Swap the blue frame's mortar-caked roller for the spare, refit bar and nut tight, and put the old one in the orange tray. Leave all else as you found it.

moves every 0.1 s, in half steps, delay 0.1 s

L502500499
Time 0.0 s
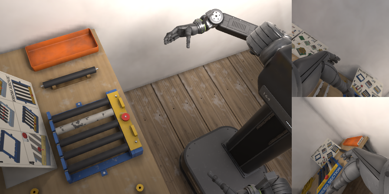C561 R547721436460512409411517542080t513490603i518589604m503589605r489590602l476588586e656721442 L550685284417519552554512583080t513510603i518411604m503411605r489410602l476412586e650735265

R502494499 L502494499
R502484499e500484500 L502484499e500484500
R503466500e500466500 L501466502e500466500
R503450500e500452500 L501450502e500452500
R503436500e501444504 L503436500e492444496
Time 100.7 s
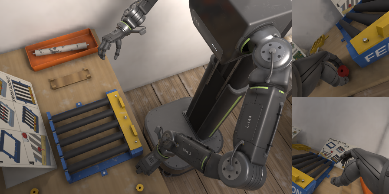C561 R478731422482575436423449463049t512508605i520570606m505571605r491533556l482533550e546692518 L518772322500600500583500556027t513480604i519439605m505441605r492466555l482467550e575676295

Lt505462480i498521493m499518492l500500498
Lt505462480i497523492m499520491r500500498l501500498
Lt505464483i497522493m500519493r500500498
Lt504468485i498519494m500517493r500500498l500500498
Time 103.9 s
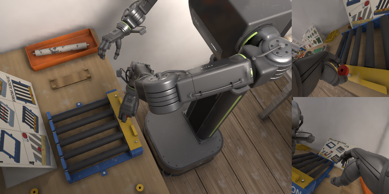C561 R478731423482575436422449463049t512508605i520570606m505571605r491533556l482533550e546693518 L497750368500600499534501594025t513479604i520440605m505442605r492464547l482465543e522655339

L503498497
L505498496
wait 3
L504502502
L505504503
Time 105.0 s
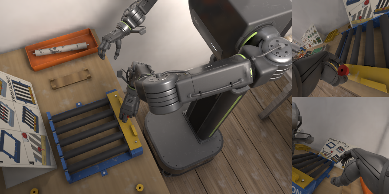C561 R478731423482575436422449463049t512508605i520570606m505571605r491533556l482533550e546693518 L497752368500600499534501594025t513479604i520440605m505442605r492464547l482465543e523656339

L503510500
L504510499
hold
hold
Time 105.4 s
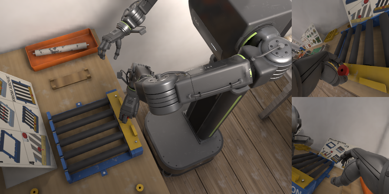C561 R478731423482575436422449463049t512508605i520570606m505571605r491533556l482533550e546693518 L497753368500600499534501594025t513479604i520440605m505442604r492464547l482465543e523658340

L502500499
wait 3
L503504500
L503508500e503514500
L502512499e506520495
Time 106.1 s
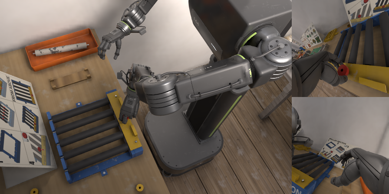C561 R478731423482575436422449463049t512508605i520570606m505571605r491533556l482533550e546693518 L497754368500600499535501594025t513479604i520440605m505442604r492464547l482465543e523659340

L500514497503506500500e508522488
L499510496503544500500e511512473
L500506497502588499500e521506444
L500502497500620500500e539510412
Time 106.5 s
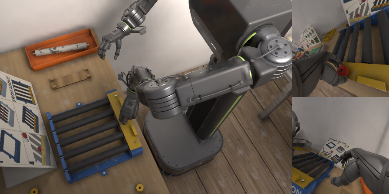C561 R478731423482575436423449463049t512508605i520570606m505571605r491533556l482533550e546692518 L497756368500600500546500589026t512479604i520440605m504442604r492464547l482465543e525661335

L502502499501634502500t504476492i498512497m501510497e560522390
L502502499501638502500e576526381
L503502500501638502500t505475491e586522384
L501502502500638503500e571502409
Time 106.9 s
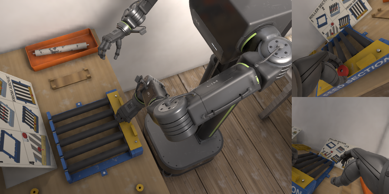C561 R478731422482575436423449463049t512508605i520570606m505571605r491533556l482533550e546692518 L497756367501600500595499533026t512480604i519440605m505442604r492464547l482465543e536664317

L501502502503640503500
L503502503503640503500i499513497
L503502503501640502500t504474491
L504502502500640500500
